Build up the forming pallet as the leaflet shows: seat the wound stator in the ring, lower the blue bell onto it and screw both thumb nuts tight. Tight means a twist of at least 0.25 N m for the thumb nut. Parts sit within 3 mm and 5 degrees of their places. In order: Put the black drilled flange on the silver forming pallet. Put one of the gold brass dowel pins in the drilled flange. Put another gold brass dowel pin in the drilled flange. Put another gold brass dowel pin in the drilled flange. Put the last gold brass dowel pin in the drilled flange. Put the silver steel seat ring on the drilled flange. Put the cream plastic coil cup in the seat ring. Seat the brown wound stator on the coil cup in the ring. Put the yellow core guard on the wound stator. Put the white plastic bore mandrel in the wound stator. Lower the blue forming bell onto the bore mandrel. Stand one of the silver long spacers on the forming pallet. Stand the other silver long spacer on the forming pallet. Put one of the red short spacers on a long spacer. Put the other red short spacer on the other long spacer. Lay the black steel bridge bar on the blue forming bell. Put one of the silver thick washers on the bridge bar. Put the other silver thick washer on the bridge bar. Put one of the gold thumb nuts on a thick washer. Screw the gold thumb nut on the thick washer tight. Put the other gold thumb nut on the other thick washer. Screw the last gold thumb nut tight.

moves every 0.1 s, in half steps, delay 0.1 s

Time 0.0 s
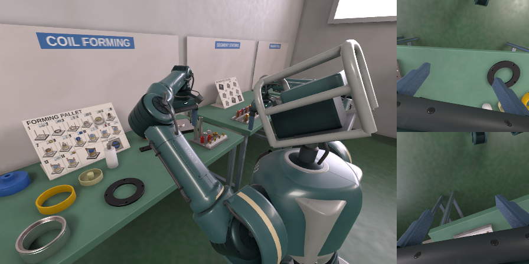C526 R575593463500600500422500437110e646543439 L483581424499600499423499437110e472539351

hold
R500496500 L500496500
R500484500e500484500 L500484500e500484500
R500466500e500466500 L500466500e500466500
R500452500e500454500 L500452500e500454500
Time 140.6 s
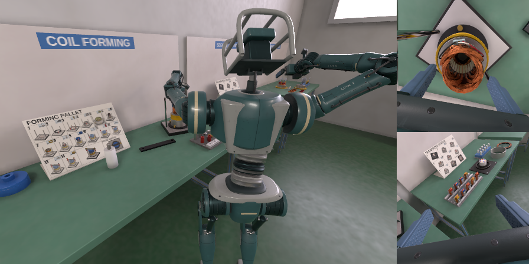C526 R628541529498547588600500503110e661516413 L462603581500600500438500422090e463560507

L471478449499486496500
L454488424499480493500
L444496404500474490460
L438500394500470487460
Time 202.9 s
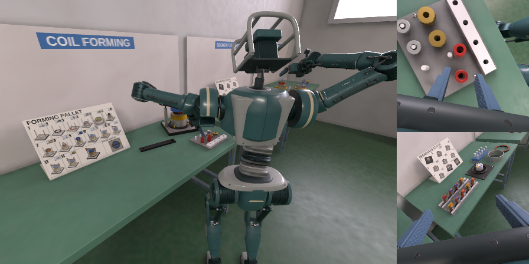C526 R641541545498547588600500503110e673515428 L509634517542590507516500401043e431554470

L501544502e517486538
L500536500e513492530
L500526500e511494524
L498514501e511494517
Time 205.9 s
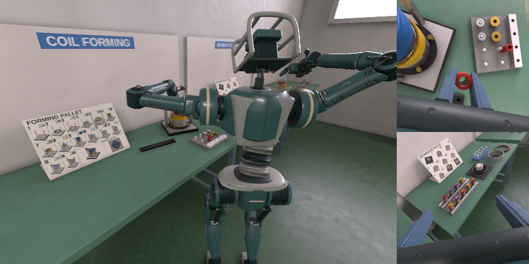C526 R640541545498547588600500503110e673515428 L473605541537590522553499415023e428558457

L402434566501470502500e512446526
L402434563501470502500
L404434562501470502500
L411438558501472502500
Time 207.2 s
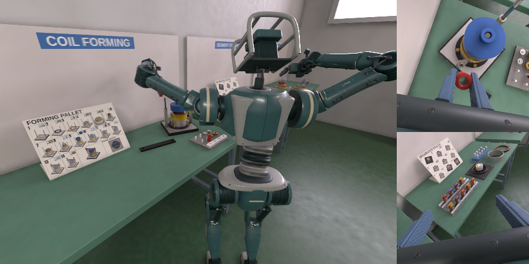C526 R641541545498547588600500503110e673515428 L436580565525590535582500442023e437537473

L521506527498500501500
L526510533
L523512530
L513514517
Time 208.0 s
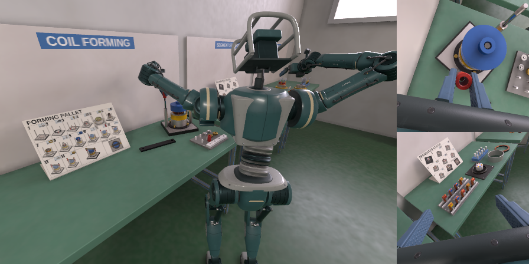C526 R641541545498547588600500503110e673515428 L441585572524591534582500442023e440535479

hold
L500500500
hold
L500502500
L500516500
L500534500
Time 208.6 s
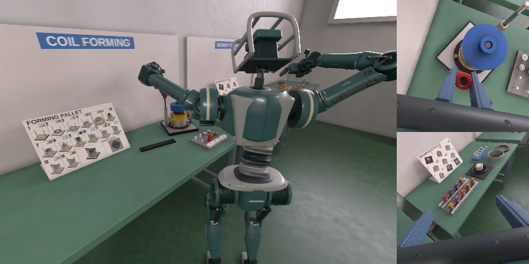C526 R641541545498547588600500503110e673515428 L441585572524591534582500442023e439536479

L500556500
L500570500
L498564501
L498548501
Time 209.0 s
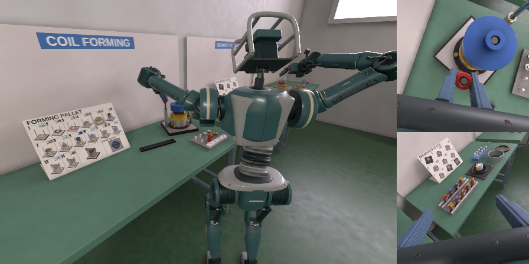C526 R641541545498547588600500503110e673515428 L441596572524591534582500442023e438539479

L498530501501498502500
L497520500
L499510498
hold
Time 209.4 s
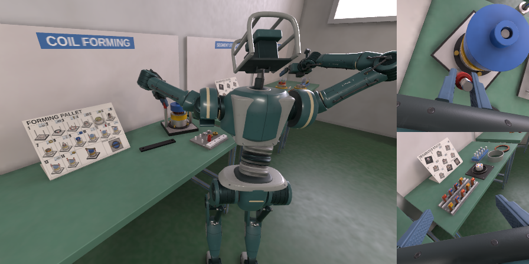C526 R641541545498547588600500503110e673515428 L441604572524591534582500443023e437541479

hold
L498500501500500500510
L498500501500500500509
hold
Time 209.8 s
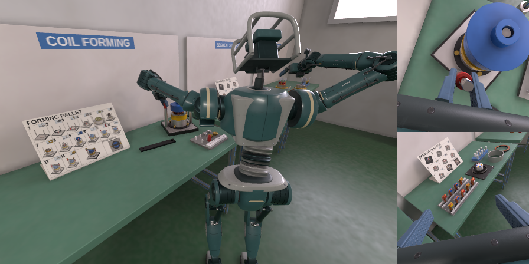C526 R641541545498547588600500503110e673515428 L441604572524591534582500443024e437541479

hold
L502498499
L502482499
L500466500e502492499
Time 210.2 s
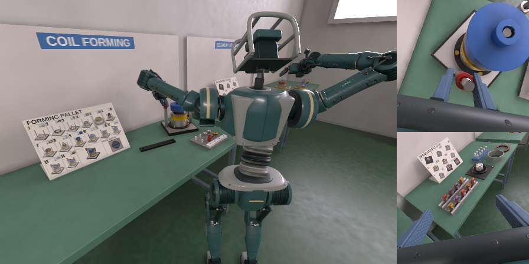C526 R641541545498547588600500503110e673515428 L441604572524591535582500443032e437541479

L500452500e502492499
L502448499
L503440498500502500500
L504436492498504501500
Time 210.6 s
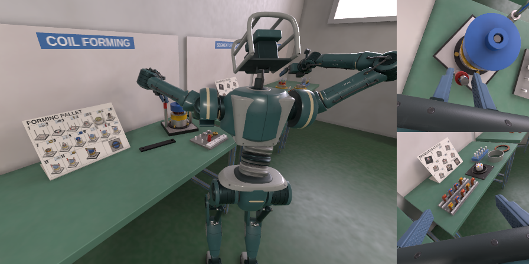C526 R641541545498547588600500503110e673515428 L441595572524591535582500443032e438539478

L509444483500508500500
L518460471499514498510
L531480461499520498500
L550494456500528500500
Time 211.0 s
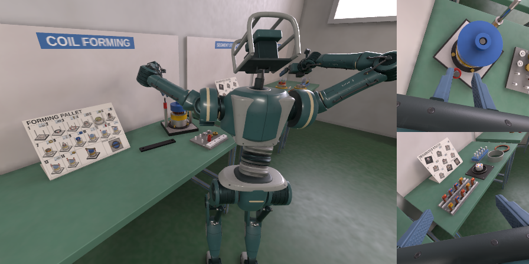C526 R641541545498547588600500503110e673515428 L443584568526591533578500438036e438536475

L577502446500538500500
L601500437500548500500
L613500433500552500500
L619500431500556500500
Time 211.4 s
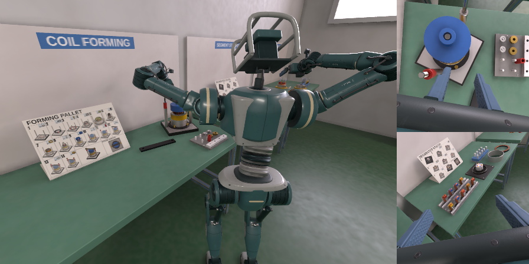C526 R640541545498547588600500503110e673515428 L458583557533591525560501420042e435538468

L621500431499558498500e499502498
L623500433499558498500e505494509
L621504431499558498500e509484515
L620508433499556498500e516476523
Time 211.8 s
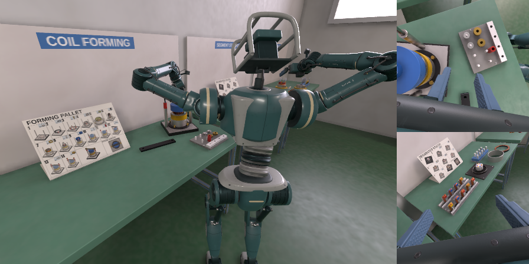C526 R640541545498547588600500503110e673515428 L483583543540591510522501403042e435538467

L617524435499554498500e518476534
L610544440499552498500
L594572448499544498500
L575598460499534498500
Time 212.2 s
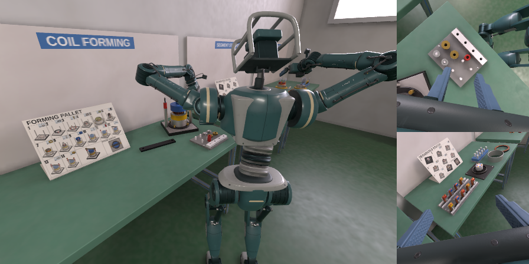C526 R641541545498547588600500503110e673515428 L507588529541591493483500401042e439533474

L550616474499522498500
L529626485502512499500
L514624495502506499500
L504612499
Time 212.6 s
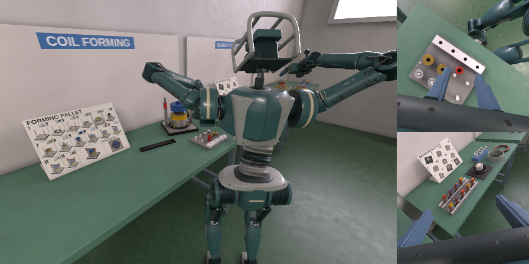C526 R641541545498547588600500503110e673515428 L519611522539591485465500406042e443534485

L500582500
L500552500e503524520
L500526500
hold
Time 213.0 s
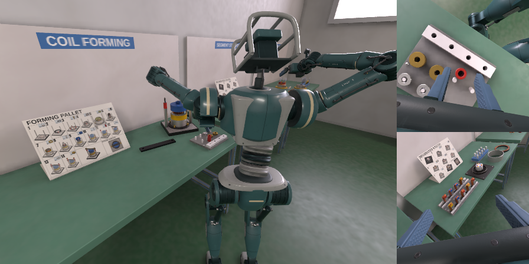C526 R641541545498547588600500503110e673515428 L519628522539591485464500407042e445539493

hold
hold
L504512499
L506526498
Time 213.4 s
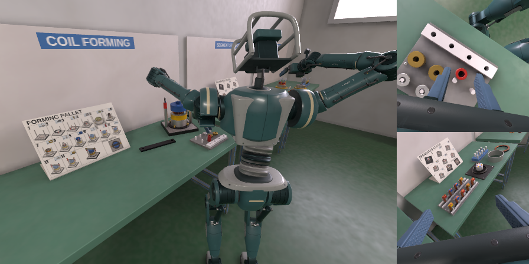C526 R641541545498547588600500503110e673515428 L519630522540591485464500407042e445540493

L506538498
L504544499
L503546498
L502542499
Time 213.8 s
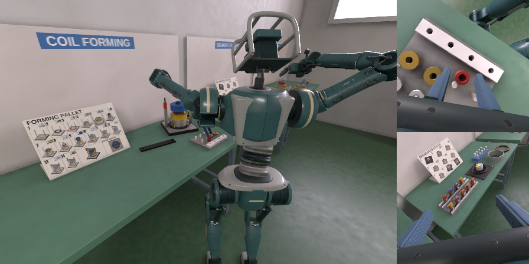C526 R641541545498547588600500503110e673515428 L521638521540591485464500407042e447542498

L500530500
L498520501
L500510500
hold
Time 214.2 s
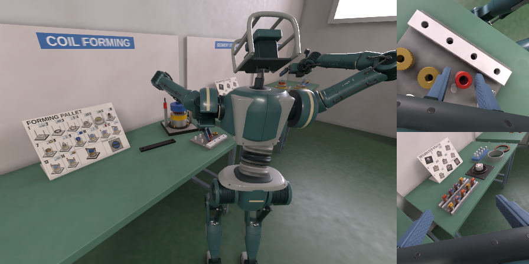C526 R641541545498547588600500503110e673515428 L521644521540591485464500407042e449545501

hold
L500500500500500500460
L500500500500500500460
L500500500500500500460
L500500500500500500467
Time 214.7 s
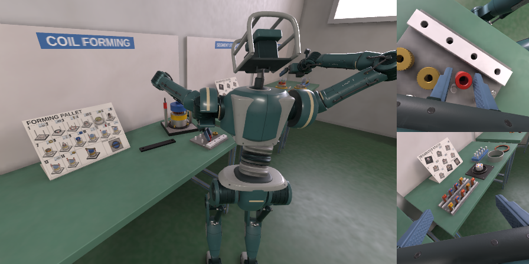C526 R641541545498547588600500503110e673515428 L521644521540591485464500407033e449546501

hold
hold
hold
hold
L500486500
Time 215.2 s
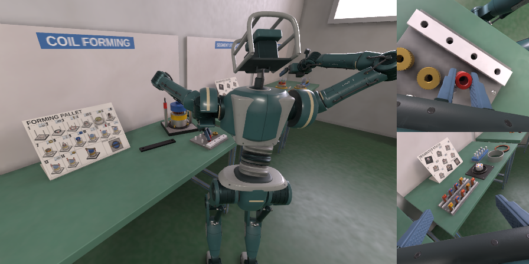C526 R641541545498547588600500503110e673515428 L521644521540591485464500407024e449546501

L500470500
L500458500
L500456500
L496456505500496500500
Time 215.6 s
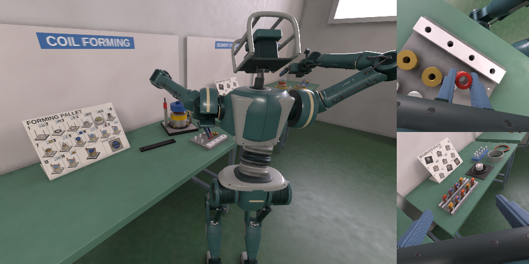C526 R641541545498547588600500503110e673515428 L521638521540591485464500407024e448543499

L491458515500492500500
L480450536500484500500
L468440557500474500500
L459432572500464500500
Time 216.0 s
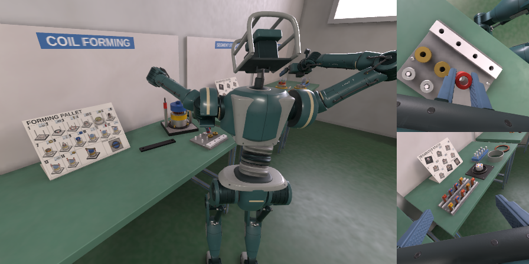C526 R641541545498547588600500503110e673515428 L518627527541591489473500404024e445539493

L452428582500458500500
L449428588500456500500
L447430589500456500500
L446432590500454500500
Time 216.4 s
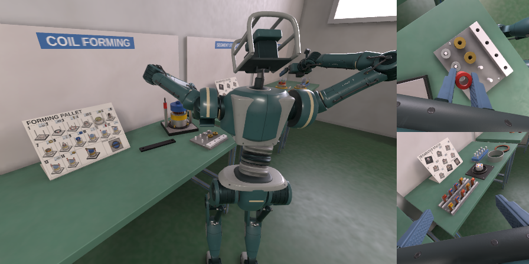C526 R641541545498547588600500503110e673515428 L507613544542591501503500400024e443536487

L446432590500454500500
L446432590500454500500
L446432590500454500500e518482514
L444432591500454500500
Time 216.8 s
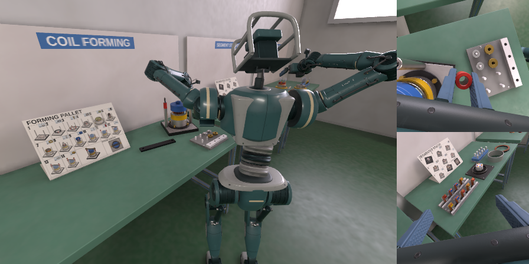C526 R641541545498547588600500503110e673515428 L496598563539591515536500407024e446531487

L444434588500456500500
L450438579503460500500
L459446567503466500500
L469462549500474500500
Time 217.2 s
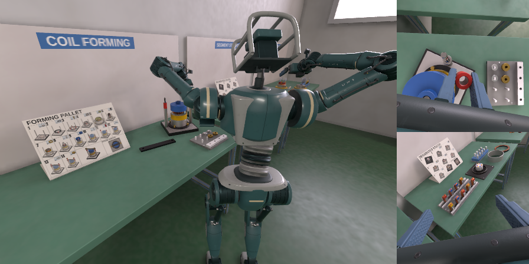C526 R641541545498547588600500503110e673515428 L485585581533591527563500422024e451527492

L479476532500484500500
L489488516501492502500
hold
hold
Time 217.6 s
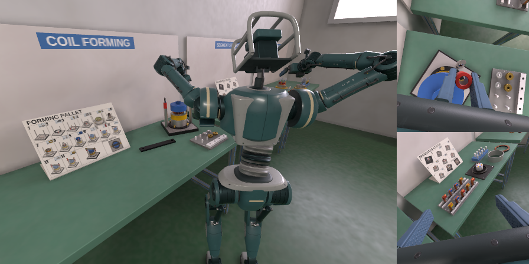C526 R640541545498547588600500503110e673515428 L481580587530591530571500429024e455526496

hold
L511506511
L523510523
L528516529
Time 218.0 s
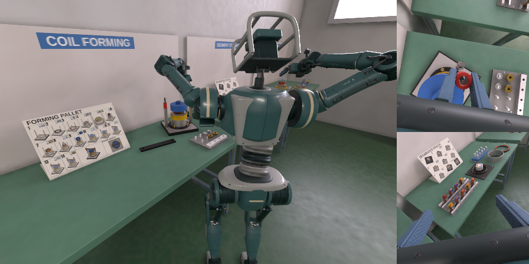C526 R640541545498547588600500503110e673515428 L482581588530591530571500429024e456526497

L525518526
L517518515500500500500
L506514505
L500514500
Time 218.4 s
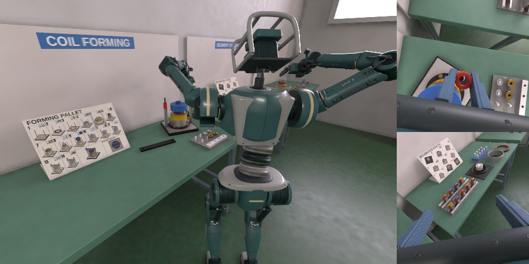C526 R641541545498547588600500503110e673515428 L487584593529591530571500429024e460527502

L500514500
L500514500
hold
L500498500500500500500
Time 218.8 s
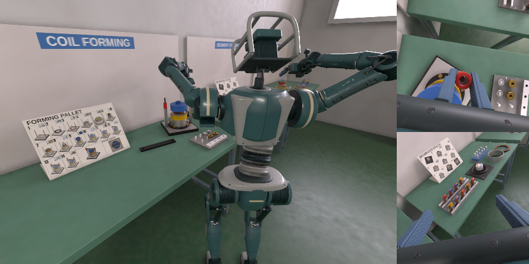C526 R640541545498547588600500503110e673515428 L487586593529591530571500429024e460528502

hold
hold
L500516500
L500534500
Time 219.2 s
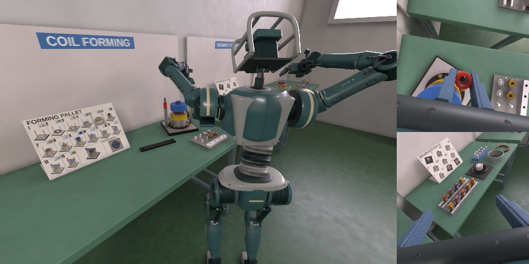C526 R641541545498547588600500503110e673515428 L487586593529591530571500429024e460528502

L500558500
L500570500
L501566502
L501548502
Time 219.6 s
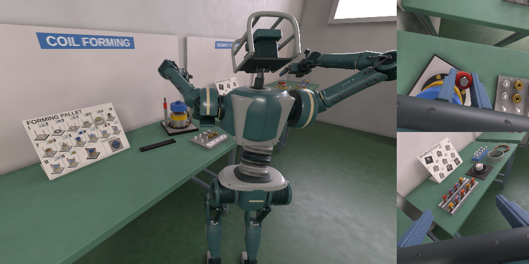C526 R640541545498547588600500503110e673515428 L487599593529591529571500429024e459532504

L501530502
L500522500
hold
hold
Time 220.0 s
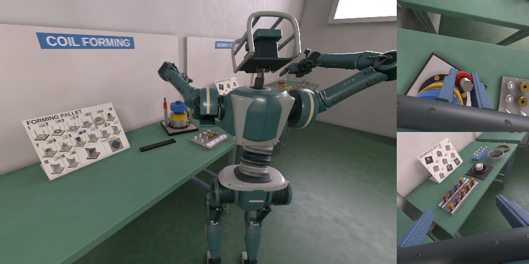C526 R641541545498547588600500503110e673515428 L487604593530591530571500429024e458534505

hold
L501508502498500501510
L501508502498500501508
hold
hold
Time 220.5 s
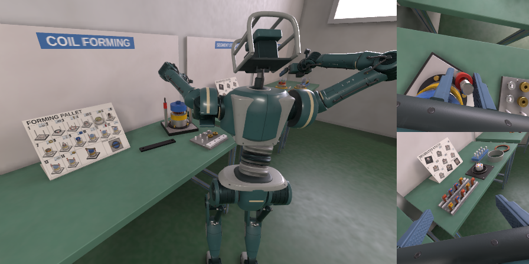C526 R641541545498547588600500503110e673515428 L487605593529591529571500429032e459535505

L499490498
L499476498
L500462500
L500450500
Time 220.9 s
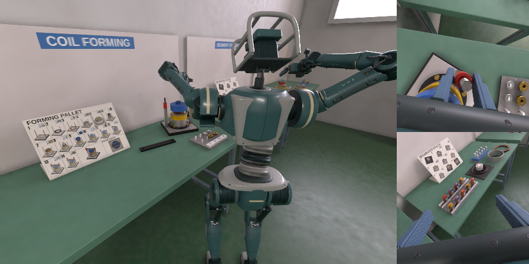C526 R641541545498547588600500503110e673515428 L487602593529591529571500429032e459534505

L494454492
L482464476498502501500
L462478454497504502500
L444488434495504504500
